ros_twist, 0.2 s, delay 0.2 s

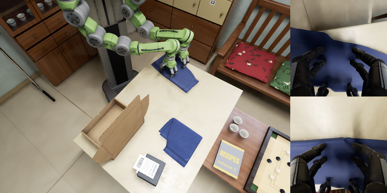R 405 229 29, 0 0 -100, -97 -23 0, 62, tips 18 -39 147, 18 39 147, -18 38 147, -18 -39 147. L 375 355 29, 0 0 -100, 97 23 0, 62, tips 18 39 147, 18 -39 147, -18 -39 147, -18 38 147. Base. Camera 1013 -285 995, -46 24 -86, 49 87 -2

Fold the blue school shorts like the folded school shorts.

right_twist: {linear: {x: 0.001, y: -0.002, z: -0.026}, angular: {x: 0.00, y: 0.00, z: 0.00}}
right_gripper: {position: 0.063}
right_thumb: {thumb_x: 0.000, thumb_y: 0.000, thumb_z: 0.000}
right_index: {index_x: 0.000, index_y: 0.000, index_z: 0.000}
right_middle: {middle_x: 0.000, middle_y: 0.000, middle_z: 0.000}
right_ring: {ring_x: 0.000, ring_y: 0.000, ring_z: 0.000}
left_twist: {linear: {x: -0.001, y: 0.001, z: -0.022}, angular: {x: 0.00, y: 0.00, z: 0.00}}
left_gripper: {position: 0.062}
left_thumb: {thumb_x: 0.000, thumb_y: 0.000, thumb_z: 0.000}
left_index: {index_x: 0.000, index_y: 0.000, index_z: 0.000}
left_middle: {middle_x: 0.000, middle_y: 0.000, middle_z: 0.000}
left_ring: {ring_x: 0.000, ring_y: 0.000, ring_z: 0.000}
cmd_vel: {linear: {x: 0.000, y: 0.000}, angular: {z: 0.00}}
